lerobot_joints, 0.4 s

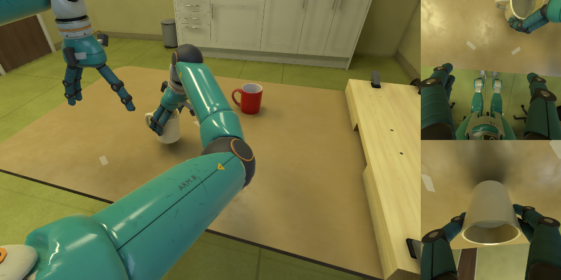R joints 91 41 -36 70 -104 87 53, 656 -87 813, 10 41 -91, -97 25 0, 70, tips 0 -45 145, 12 43 146, -12 42 146. L joints 126 38 -66 85 -81 103 -14, 507 -9 960, 0 0 -100, 0 -100 0, 126, tips 0 75 145, 12 -74 147, -12 -74 147. Torso joints 356. Camera 105 -394 1239, 74 23 -63, 27 -96 -2
{"right_j1.pos": 90.7, "right_j2.pos": 40.7, "right_j3.pos": -35.9, "right_j4.pos": 69.7, "right_j5.pos": -103.6, "right_j6.pos": 87.0, "right_j7.pos": 53.2, "right_grip.pos": 56, "right_thumb_x.pos": 0.0, "right_thumb_y.pos": -45.2, "right_thumb_z.pos": 145.1, "right_index_x.pos": 11.5, "right_index_y.pos": 43.0, "right_index_z.pos": 146.4, "right_middle_x.pos": -11.5, "right_middle_y.pos": 41.8, "right_middle_z.pos": 146.4, "left_j1.pos": 125.7, "left_j2.pos": 38.4, "left_j3.pos": -65.6, "left_j4.pos": 84.7, "left_j5.pos": -80.5, "left_j6.pos": 103.0, "left_j7.pos": -13.8, "left_grip.pos": 100, "left_thumb_x.pos": 0.0, "left_thumb_y.pos": 75.1, "left_thumb_z.pos": 145.4, "left_index_x.pos": 11.5, "left_index_y.pos": -74.1, "left_index_z.pos": 146.5, "left_middle_x.pos": -11.5, "left_middle_y.pos": -74.1, "left_middle_z.pos": 146.5, "t1.pos": 355.7}

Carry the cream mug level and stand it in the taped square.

{"right_j1.pos": 93.0, "right_j2.pos": 34.4, "right_j3.pos": -38.7, "right_j4.pos": 62.8, "right_j5.pos": -105.7, "right_j6.pos": 83.7, "right_j7.pos": 51.8, "right_grip.pos": 44, "right_thumb_x.pos": 0.0, "right_thumb_y.pos": -9.1, "right_thumb_z.pos": 137.0, "right_index_x.pos": 11.5, "right_index_y.pos": 11.0, "right_index_z.pos": 139.4, "right_middle_x.pos": -11.5, "right_middle_y.pos": 10.9, "right_middle_z.pos": 139.4, "left_j1.pos": 125.6, "left_j2.pos": 38.4, "left_j3.pos": -65.6, "left_j4.pos": 84.8, "left_j5.pos": -80.5, "left_j6.pos": 102.9, "left_j7.pos": -13.7, "left_grip.pos": 100, "left_thumb_x.pos": 0.0, "left_thumb_y.pos": 75.1, "left_thumb_z.pos": 145.4, "left_index_x.pos": 11.5, "left_index_y.pos": -74.1, "left_index_z.pos": 146.5, "left_middle_x.pos": -11.5, "left_middle_y.pos": -74.1, "left_middle_z.pos": 146.5, "t1.pos": 355.8}
